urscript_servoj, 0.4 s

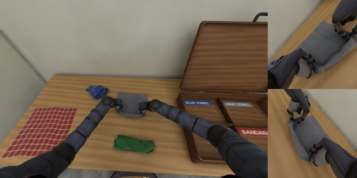R joints 36 24 -69 79 31 -48 34, 518 -62 27, -14 2 -99, 90 42 -12, 0, tips 16 40 124, 24 52 126, 6 52 125, -10 43 56, -22 41 51. L joints 20 13 -32 76 16 -59 12, 546 113 26, -14 2 -99, -95 29 14, 0, tips 15 -39 123, 24 -53 125, 7 -54 124, -10 -43 56, -22 -42 51. Torso joints 864. Base. Head 0 50. Camera 127 0 771, 64 0 -77, 0 -100 0
servoj([0.6323, 0.4273, -1.2028, 1.3731, 0.5418, -0.8296, 0.5856]) # right
rq_move(255) # right
set_thumb([0.016, 0.040, 0.124]) # right
set_index([0.024, 0.052, 0.126]) # right
set_middle([0.006, 0.052, 0.125]) # right
set_ring([-0.010, 0.043, 0.056]) # right
set_little([-0.022, 0.041, 0.051]) # right
servoj([0.3565, 0.2182, -0.5609, 1.3214, 0.2864, -1.0254, 0.2036]) # left
rq_move(255) # left
set_thumb([0.015, -0.039, 0.123]) # left
set_index([0.024, -0.053, 0.125]) # left
set_middle([0.007, -0.054, 0.124]) # left
set_ring([-0.010, -0.043, 0.056]) # left
set_little([-0.022, -0.042, 0.051]) # left
set_torso([0.864])
set_base([0.000, 0.000, 0.0000])
set_head([0.0004, 0.8724])

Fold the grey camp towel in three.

servoj([0.5461, 0.4241, -1.1821, 1.4005, 0.2602, -0.7603, 0.7006]) # right
set_thumb([0.016, 0.051, 0.120]) # right
set_index([0.022, 0.046, 0.122]) # right
set_middle([0.006, 0.046, 0.122]) # right
set_ring([-0.011, 0.043, 0.056]) # right
set_little([-0.021, 0.041, 0.051]) # right
servoj([0.2849, 0.2552, -0.5700, 1.3434, 0.2704, -0.8099, 0.1551]) # left
set_thumb([0.016, -0.047, 0.120]) # left
set_index([0.022, -0.049, 0.123]) # left
set_middle([0.006, -0.050, 0.122]) # left
set_head([0.0004, 0.8752])
